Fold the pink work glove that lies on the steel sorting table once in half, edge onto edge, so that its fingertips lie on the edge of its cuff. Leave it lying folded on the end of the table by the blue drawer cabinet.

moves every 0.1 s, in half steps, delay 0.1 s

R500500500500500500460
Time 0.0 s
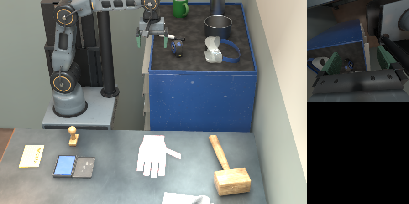C537 R494751677500600500400500506094e412717688

R500500489500496500460
R500500470500490500460
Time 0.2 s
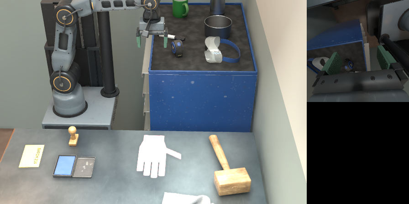C537 R494751676500600500400500504091e412717688

R498502446500482500500
R499506425500474500460
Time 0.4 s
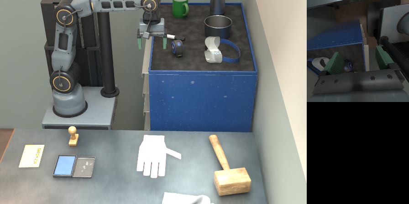C537 R494751669500600500400500496073e412717687

R497510412500468500460
R497514406500464500464
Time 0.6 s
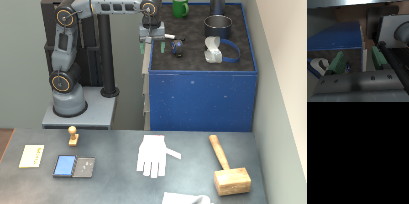C537 R494752662500600500401500487060e414717685

R497518406500462500500
R498522408498462499500
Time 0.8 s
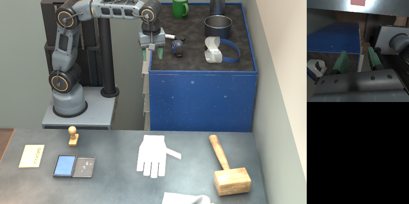C537 R494754650500600501405500470037e416718683

R498528410498462499500
R498532415498462499500
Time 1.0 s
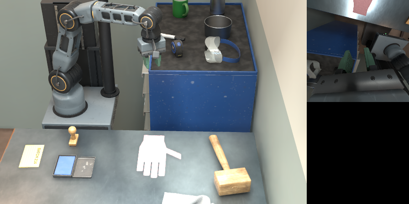C537 R493757640500600500410500457033e419719680

R499536419500462500500
R497540425500462500500
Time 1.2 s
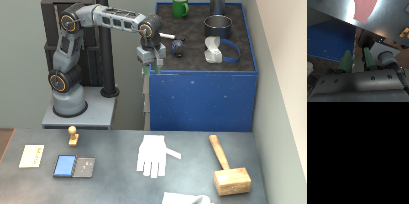C537 R493760634500600501415500448033e421720676

R498544427498462499500
R499546430498462499500
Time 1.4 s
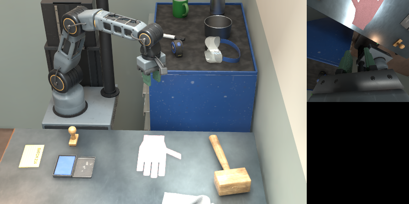C537 R493766624500600500425500434033e423722673

R500550434498462499500
R499554438500462500500
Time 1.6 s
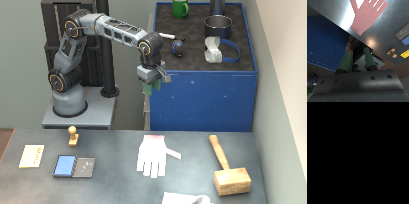C537 R493770619500600500433501426033e425723669

R497558444500464500500
R498560446500464500500
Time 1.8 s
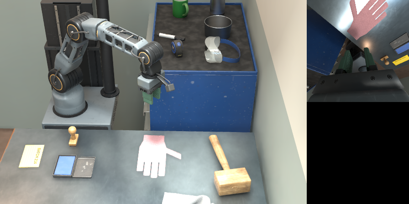C537 R493776613500600501443501418033e428725666

R498564451498462499500
R499568455498462499500
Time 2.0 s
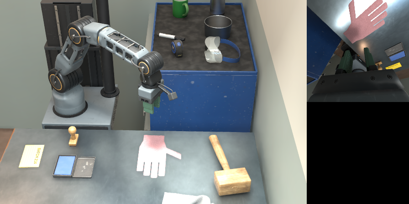C537 R493785606500600500458500409033e429727663

R499572461500462500500
R500574464500462500500
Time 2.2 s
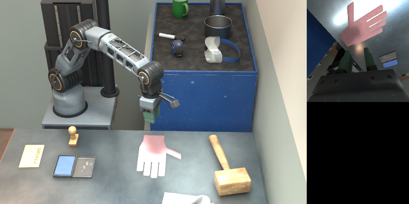C537 R493791603500600501468501405033e431729659

R500572470498464499500
R499572474498468499500
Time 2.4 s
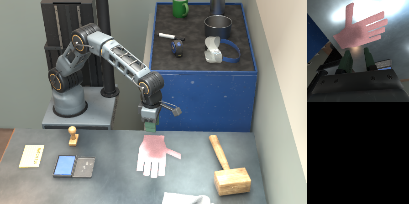C537 R493800599500600500484500401033e433732657

R498564480500478500500
R498554487500490500500
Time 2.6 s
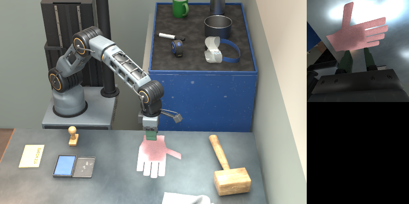C537 R493806597500600501490501400033e434734654

R500534494
hold
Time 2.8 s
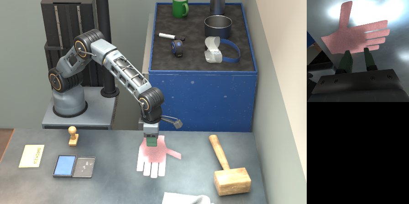C537 R493810596500600500492500400033e435735653

hold
hold
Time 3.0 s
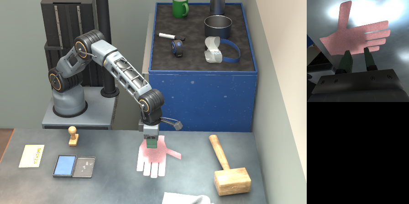C537 R493810596500600500491500400033e435735653

hold
R499504502
R502524507
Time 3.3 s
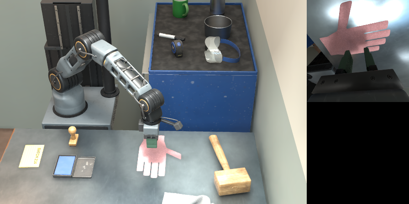C537 R493810596500600500491500400033e435735653

R502544511
R503558510500498500500
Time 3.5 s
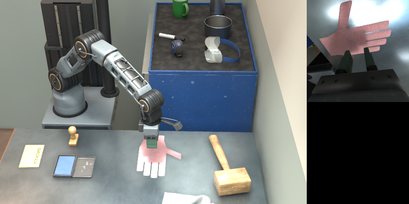C537 R493813597500600500491500400033e436736653

R502560507
R502554505
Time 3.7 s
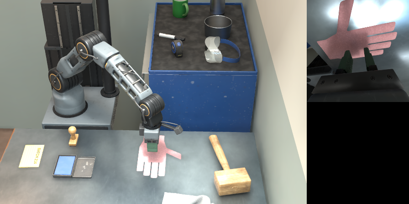C537 R493820598500600500492500400033e437737652

R501540504
R499522502
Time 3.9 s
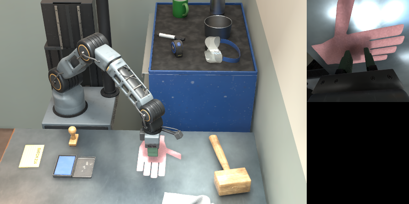C537 R494825599500600500492500400033e439739651

R500510500
R500506500
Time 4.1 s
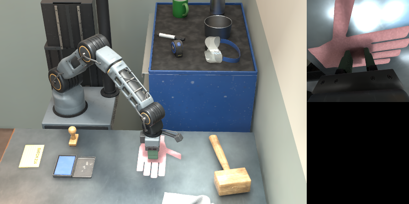C537 R494827599500600500492500400033e439739651

R500506500
R498506499
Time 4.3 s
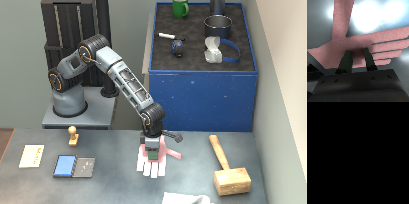C537 R494828599500600500492500400033e439739651

R498506499
hold
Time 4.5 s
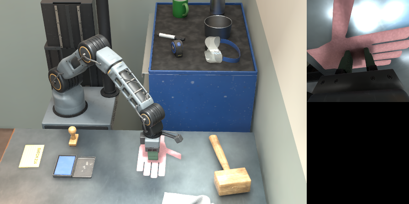C537 R494828599500600500492500400033e439739651

R500506500
hold
hold
R500506500500500500497
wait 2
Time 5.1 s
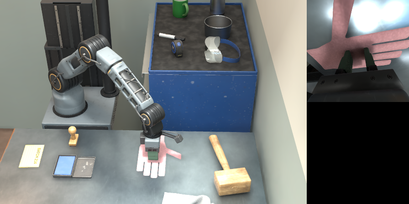C537 R494828599500600500492500400032e439739651

hold
R498506499500500500497
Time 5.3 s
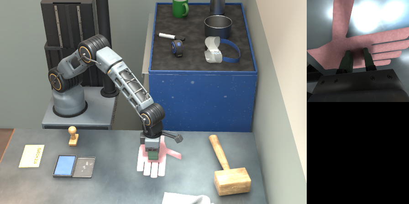C537 R494828599500600500492500400030e439739651

hold
R500506500499500502497
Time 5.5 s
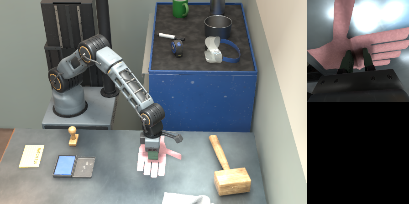C537 R494828599500600500492500400025e439739651

hold
R500506500502500501497
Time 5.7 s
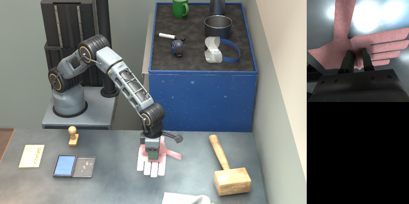C537 R494828599500600499492499400024e439739651

hold
R498506499500500500497
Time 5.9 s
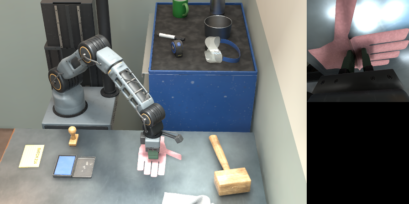C537 R494828599500600500492500400022e439739650

hold
R500506500500500500497
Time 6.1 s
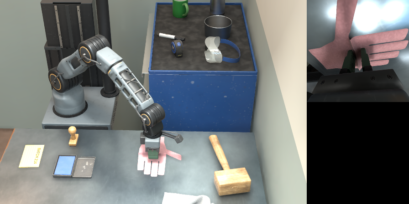C537 R494828599500600500492500400019e439739651

hold
R498506499500500500497
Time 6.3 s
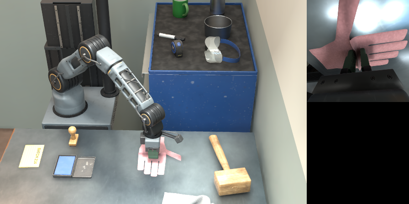C537 R494828599500600500492500400014e439739651

hold
R499506502500500500497
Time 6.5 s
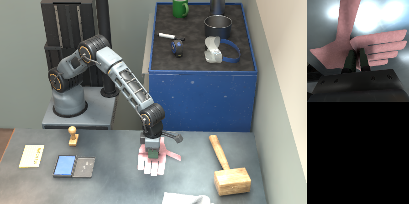C537 R494828599500600500492500400014e439739651

hold
R500506500502500501497
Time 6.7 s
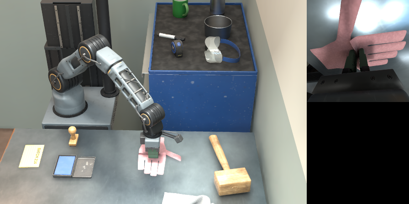C537 R494828599500600500492500400008e439739651

hold
R498506499500500500497
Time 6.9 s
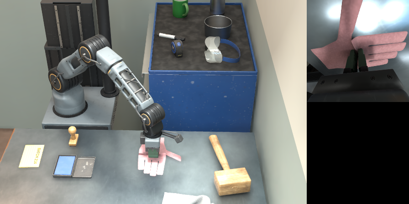C537 R494828599500600500492500400004e439739650

hold
hold
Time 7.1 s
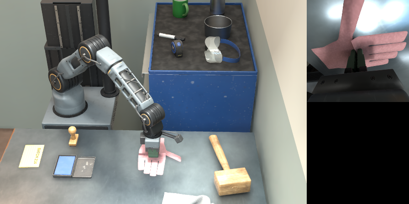C537 R494828599500600500492500400004e439739651

hold
R501490496
R503476492497500501507
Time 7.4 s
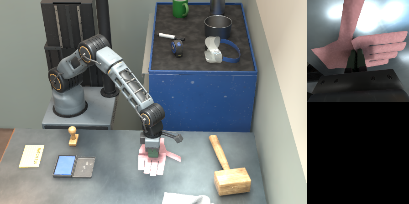C537 R494827599500600500492500400004e439739651

R508462484489500502500
R513454475478500503500
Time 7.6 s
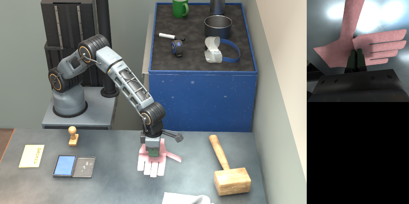C537 R494824597500600497492496400004e439738651

R518448460470500502500
R524444449465500503500
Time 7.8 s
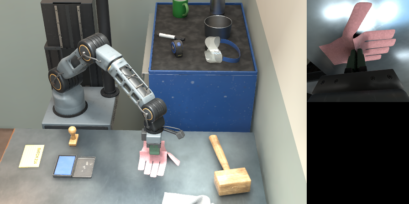C537 R496818593499599486492486401004e439737653

R530444439463500504500
R534448434463500504500
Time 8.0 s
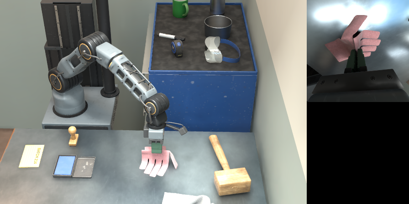C537 R499812587497596473493473404004e440738653

R535454430465500503500
R539458427465500503500
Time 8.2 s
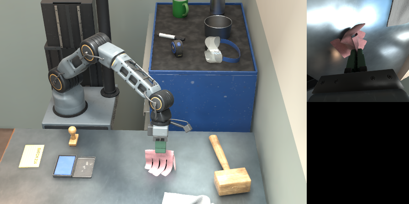C537 R503807579496592461493461408004e442741652

R542464424465500503500
R542470424465500503500
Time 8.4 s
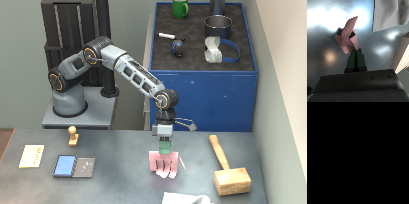C537 R507804573496588452493452412004e446745650

R535478430467500503500
R530484440471500503500
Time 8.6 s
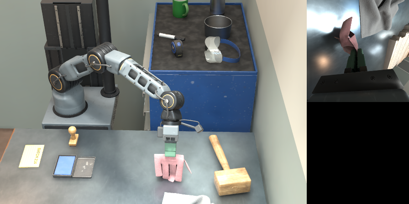C537 R511801566495581442494442419004e449751647

R522490457478500501500
R514496471485498501500
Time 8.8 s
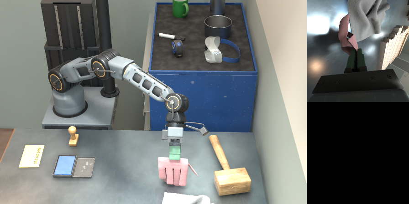C537 R514799560494576435494434425004e452756645

R507498486
hold
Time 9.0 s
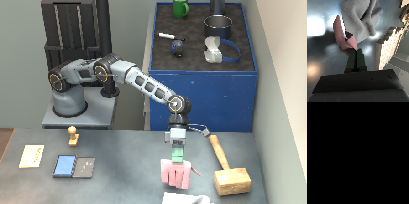C537 R515799557494572431495431428004e453758645

R500500500
hold
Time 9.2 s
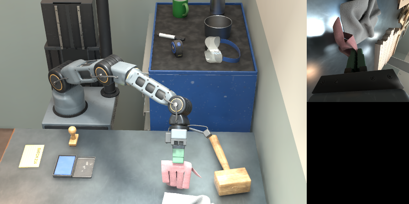C537 R515799557494572431495431428004e453758645

hold
R499500502
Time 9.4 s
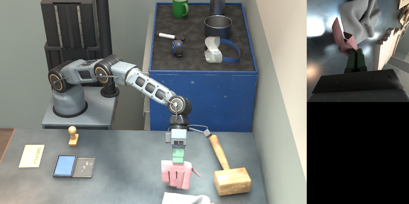C537 R515799557494572431495431428004e453758645

R502502513
R503504527498500499500
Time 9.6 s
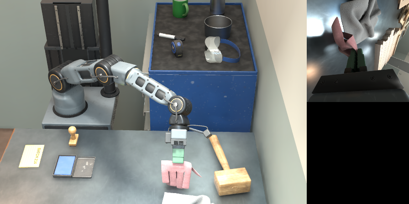C537 R515799557494572431495431428004e452757645

R506508544
R505514557
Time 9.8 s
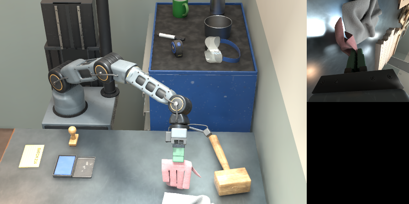C537 R516800561494572431495430428004e452754648

R505516565
R505518570
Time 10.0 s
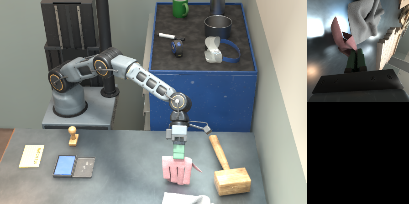C537 R516801567495572430495430429004e451749652

R507520570501502498500
R505522570
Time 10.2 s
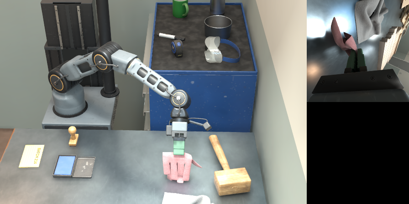C537 R517803575495572430495430429004e451746656

R503526569
R502528566
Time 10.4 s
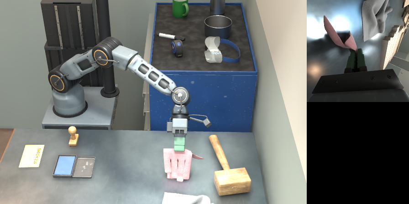C537 R517807584495572431494430429004e451744659

R501534564
R497538563502500501500
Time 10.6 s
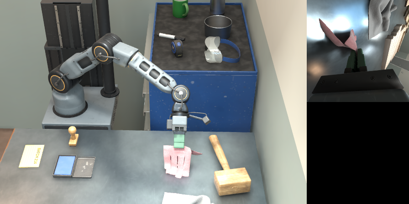C537 R518809589495572431494430429004e451742662

R492544559504500501500
R488548553
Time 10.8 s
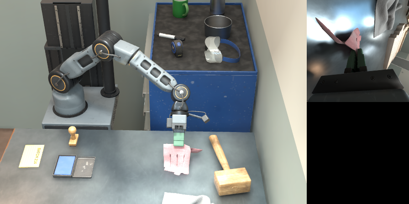C537 R517813596495572431494431428004e451741664

R485548543504500499500
R485544535
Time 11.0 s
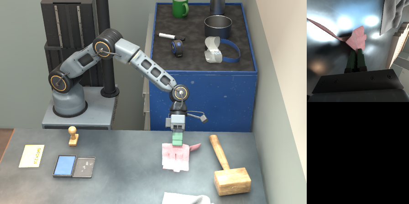C537 R516819601494573432494432427004e451741666

R487532525
R492522516
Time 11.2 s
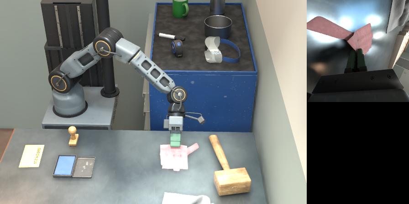C537 R514824605495574433494432427004e451740667

R495512509502500501500
hold
